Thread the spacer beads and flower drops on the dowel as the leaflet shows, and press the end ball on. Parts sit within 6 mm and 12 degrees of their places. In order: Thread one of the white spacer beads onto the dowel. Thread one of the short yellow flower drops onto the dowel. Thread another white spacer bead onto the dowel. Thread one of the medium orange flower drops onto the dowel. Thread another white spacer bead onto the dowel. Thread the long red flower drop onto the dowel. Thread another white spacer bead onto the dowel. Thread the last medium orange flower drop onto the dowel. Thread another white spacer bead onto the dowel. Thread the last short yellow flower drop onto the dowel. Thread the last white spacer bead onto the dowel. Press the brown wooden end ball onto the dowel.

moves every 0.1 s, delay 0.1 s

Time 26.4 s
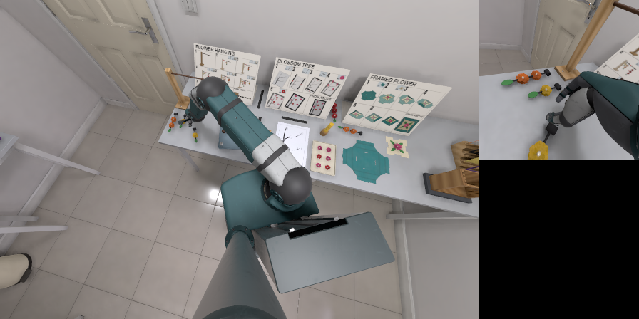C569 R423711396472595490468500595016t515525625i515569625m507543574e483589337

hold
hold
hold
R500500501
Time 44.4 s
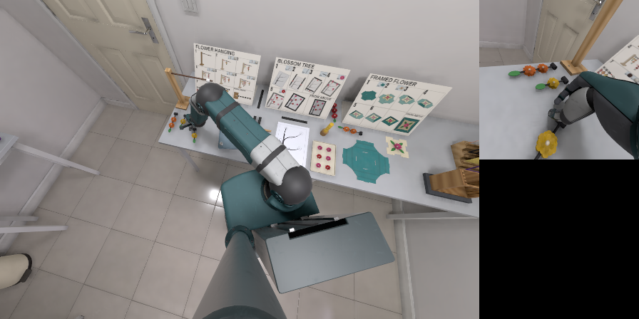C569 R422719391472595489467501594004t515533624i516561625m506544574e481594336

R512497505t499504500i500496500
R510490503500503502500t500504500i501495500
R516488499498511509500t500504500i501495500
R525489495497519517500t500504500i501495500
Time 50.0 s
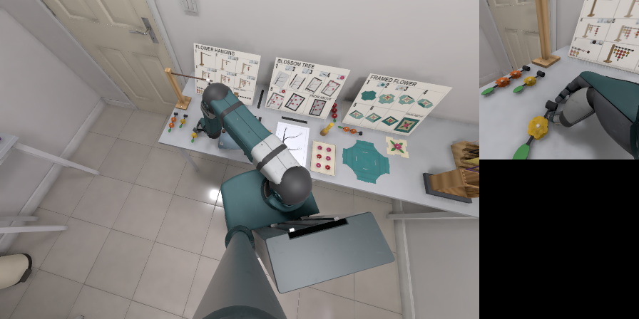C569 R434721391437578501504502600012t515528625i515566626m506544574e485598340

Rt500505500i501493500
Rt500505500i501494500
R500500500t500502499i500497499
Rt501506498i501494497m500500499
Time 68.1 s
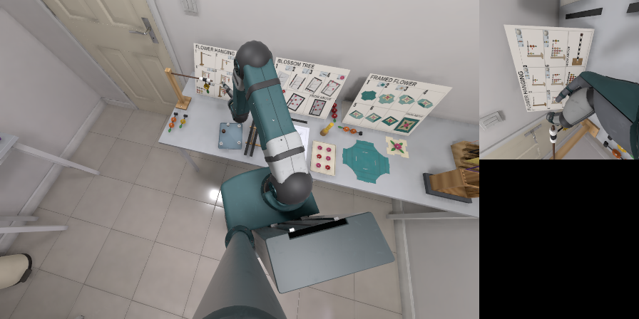C569 R486664423442472577526582550016t515525624i515569625m507544569e511572347

R561504484501507486500m499500502
R561504484500507486500m500500502
R562504485499508486500m500500502
R562504485498508487500m500500502
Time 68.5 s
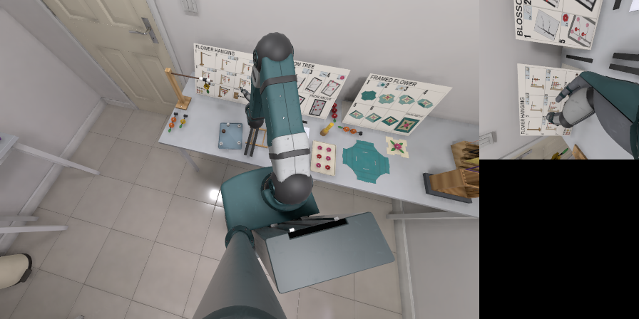C569 R515667415446485583550574545016t515525624i515569625m506544572e527567348

R562504484498509487500m500500502
R562504483497509487500m500500502
R562504483496509487500
R562504483496509487500
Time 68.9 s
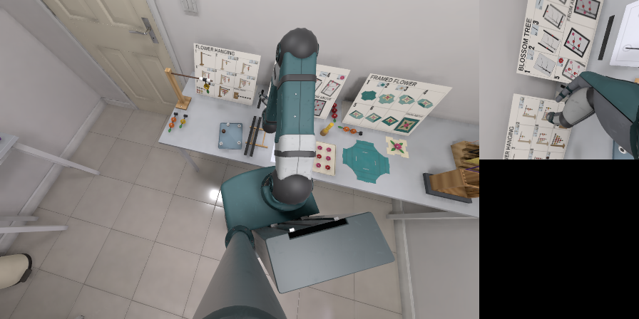C569 R538669409454497589566565536016t515525624i515569625m506544574e538566348

R562505483495509487500
R562505483494509488500
R562504484494509489500
R562504483493509489500
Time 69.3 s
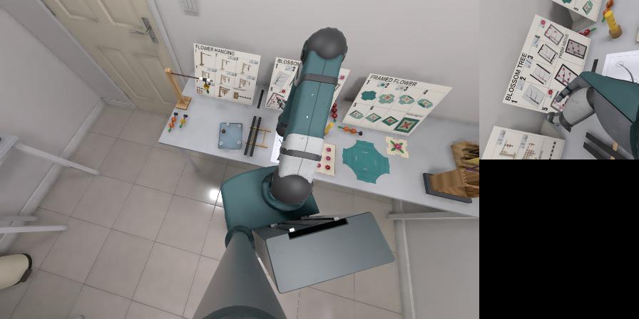C569 R564671402467512594581554522016t515525624i515569625m506544574e554564345

R561505483493509489500
R562505483492508489500
R562504483491508490500
R562503483491508491500
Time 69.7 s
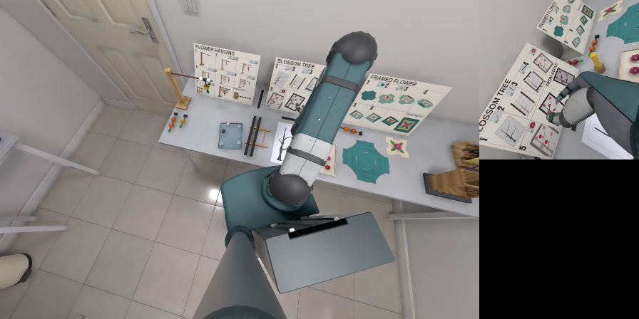C569 R590674395481527595591542506016t515525624i515569625m506544574e568563339

R562502484491507491500
R563503484490506492500
R563504484489506493500
R562504483489505493500
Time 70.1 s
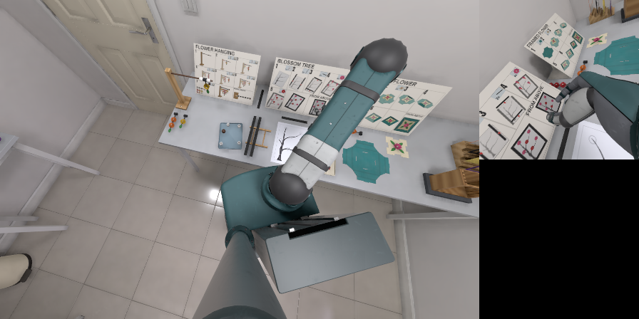C569 R619676387496543590595529491016t515525624i515569625m506544574e583561329

R562503482489504493500
R562503482489504494500
R561503482489503494500
R561503482489502495500
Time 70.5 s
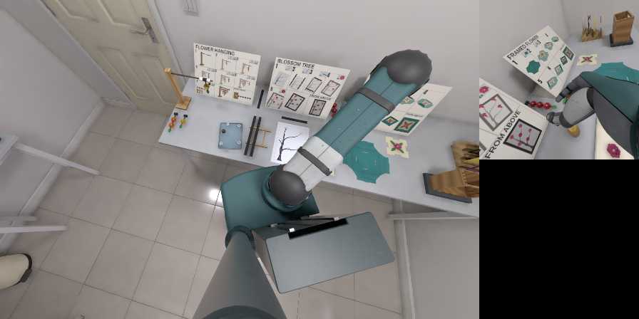C569 R642678381504556583597519483016t515525624i515569625m506544574e590562323

R562503482489502495500
R562503482489501496500
R561504483489500496500
R560508483489500497500
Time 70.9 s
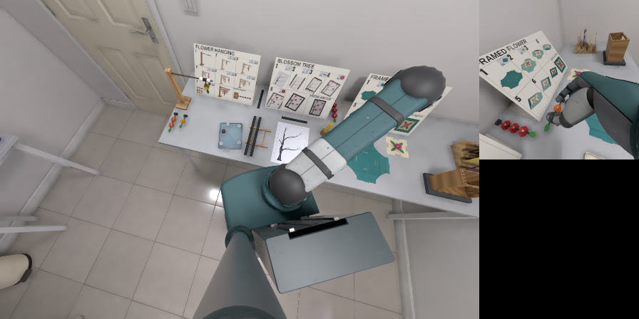C569 R668680374509568573597509479016t515525624i515569625m506544574e598566317

R558517486489499497500
R553529490490498497500
R540542495493498498500
R526551500496499499500
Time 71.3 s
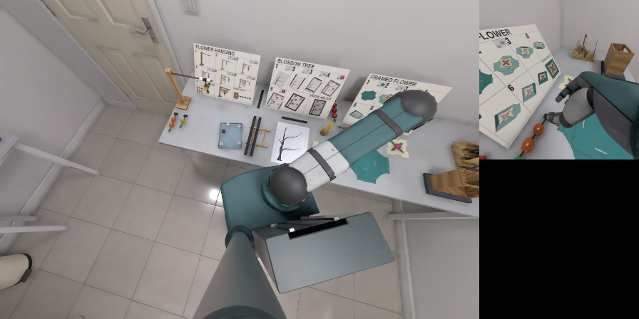C569 R692692369510579561598503481016t515525624i515569625m506544574e609584313

R514550504498499499500
R506543505
R501531504
R499520503
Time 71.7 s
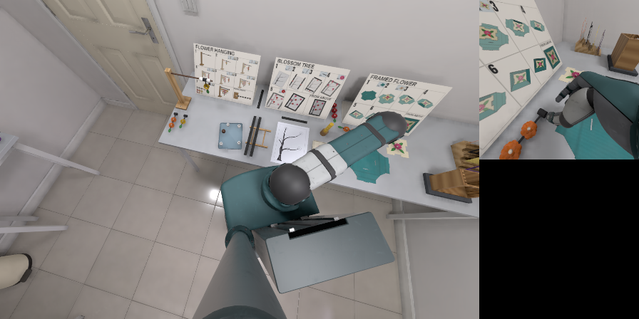C569 R697709371509580559598502482016t515525624i515569625m506544574e612601314

R499509502500500499500
hold
R500500500500500500500
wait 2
R501502502
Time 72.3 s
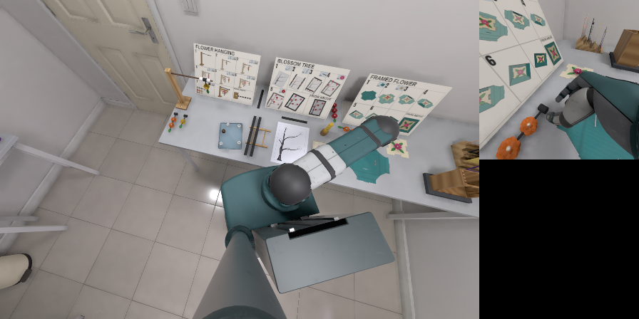C569 R696713372510580560598502482016t515525624i515569625m506544574e612606315

R503504504
R504508508500499500500
R505511511
R504514512500499500500
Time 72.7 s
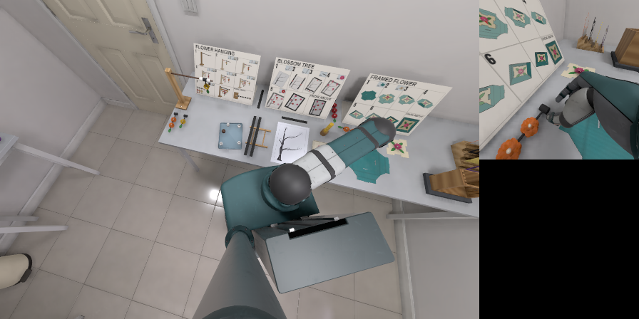C569 R698715374509580560598502483016t515525624i515569625m506544574e612610315

R503514511
R502511508500499499500
R501507505
hold
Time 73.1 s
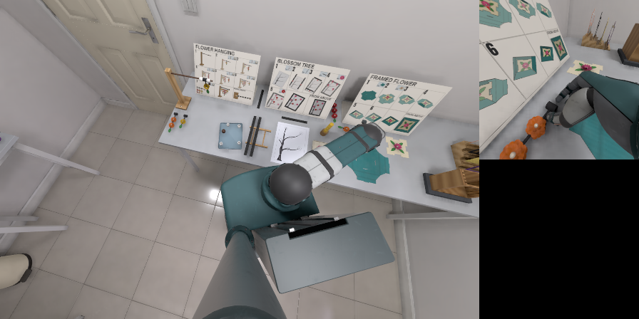C569 R699721378508580560599501485016t515525624i515569625m506544574e610621316

hold
hold
R500499500500500500500t500504500i500495500
R499499501
Rt500504500i500495500
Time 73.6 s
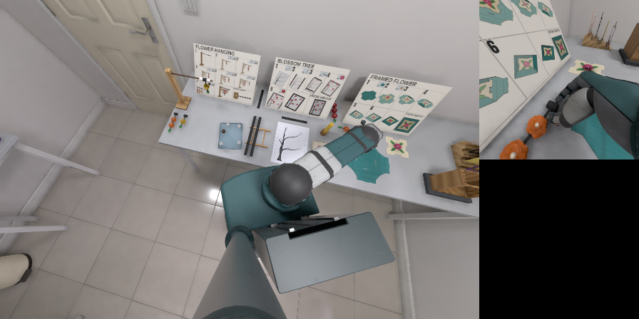C569 R699721379508580560599501485013t516527624i515567626m506544574e610621316

Rt499504500i500494500
Ri501494500
Rt500503500i501494500
Rt500501500i500497499
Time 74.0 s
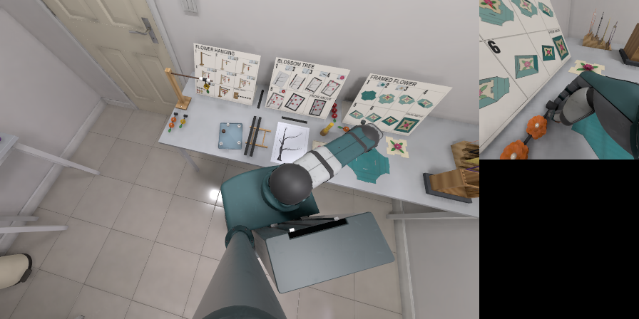C569 R699721379508580560599501485007t515530624i515562626m506544574e610621316

Rt501505499i501494498m500500499
Rt501509497i501491496m500500497
Rt501510497i501492497
R500499500t501511497i501491497m500500497
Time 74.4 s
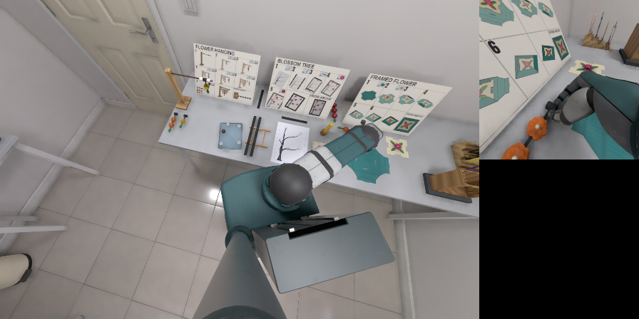C569 R699721379508580560599501485005t515531624i516559625m506544573e610621316

R499494499m500500497
R498487498m500500497
R496476496m500500497
R495464495
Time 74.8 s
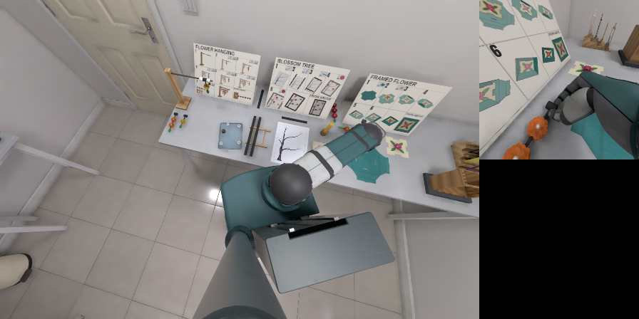C569 R698718378508580560599501485005t515532624i516559625m506544569e610617316

R492452495m500500497
R489445494
R482443495500499499500
R474445497500497498500m500500497
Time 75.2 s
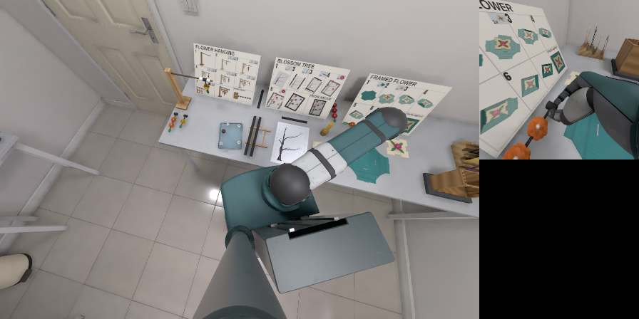C569 R695696375509579560599500485005t515532624i516559625m507544566e609588315

R462455501499495496500
R451465504499492494500
R443478508500490492500
R438488512500489491500
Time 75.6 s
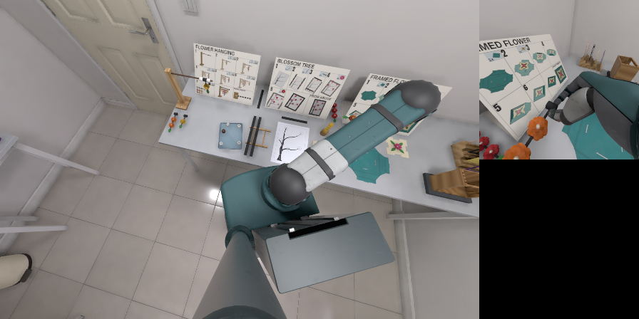C569 R680680375510579560599494491005t515532624i516559625m507544564e603571315

R436494514500488491500
R437496514501488491500
R437497515501488491500
R437497515501487491500
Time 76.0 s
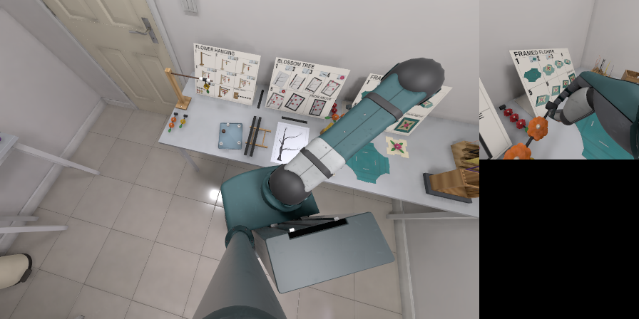C569 R655676379511577562598480508004t515532624i516559625m507544563e594562319

R436497515502486490500
R435497514502486490500
R435497514502486491500
R435497514503486491500
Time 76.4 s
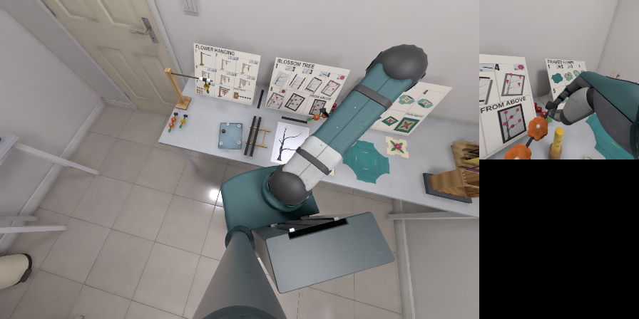C569 R625674385509575566589464528004t515532624i516559625m507544563e583560328

R436497514504485490500
R436497513504485490500
R436497513504485491500
R435497513504484491500
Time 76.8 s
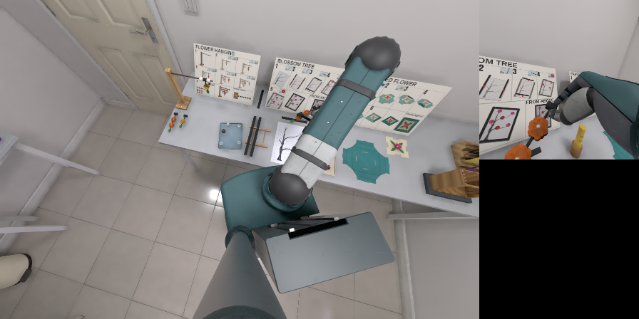C569 R599672390506571571576451543004t515532624i516559625m507544563e574563336

R435497513505484491500
R435497512506484491500
R435497512506484492500
R436498512506484492500
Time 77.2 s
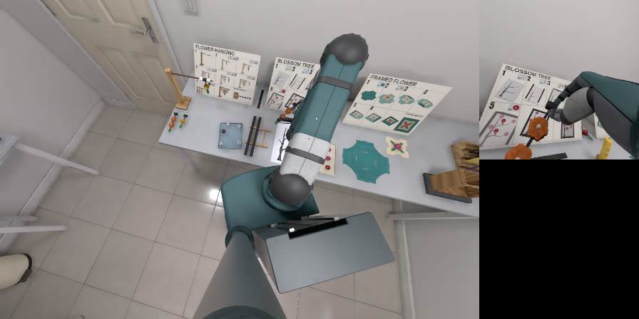C569 R576670395500566575559440553004t515532624i516559625m507544563e564566343

R436498512507484492500
R436498512507484492500
R437497512507485493500
R437497512508485493500
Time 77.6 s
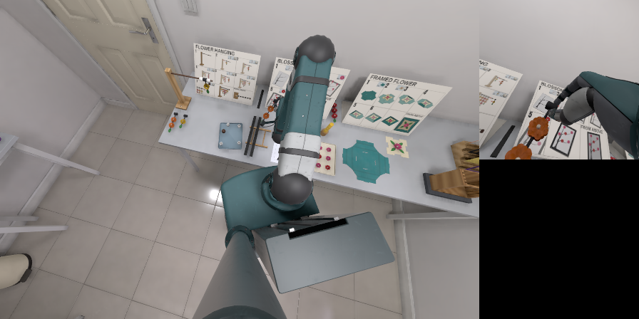C569 R550669400490560580539429558004t515532624i516559625m507544563e549571350

R436497512509485494500
R436497512509486494500
R437497512509487494500
R438496513509487495500
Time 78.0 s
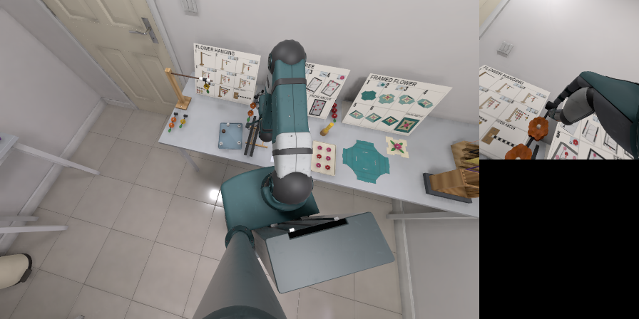C569 R521667406478550583517418554004t515532624i516559625m507544563e529576353

R439496516509488495500t502510497i501492498m500501499
R440495519509489495500
R444494526509491496500
R450492532509493497500
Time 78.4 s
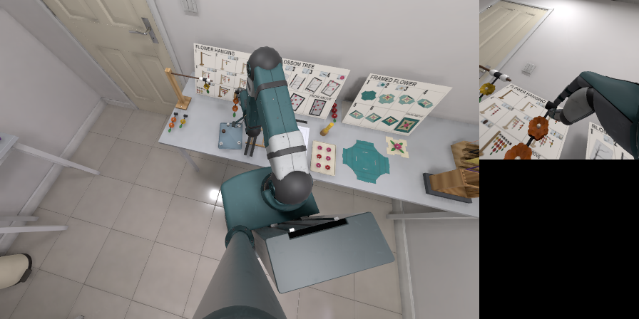C569 R499665412469543585503411546004t516533624i516559625m507545563e519579352

R456494529507495498500
R462495521504495498500
R472497513502496499500
R482499507
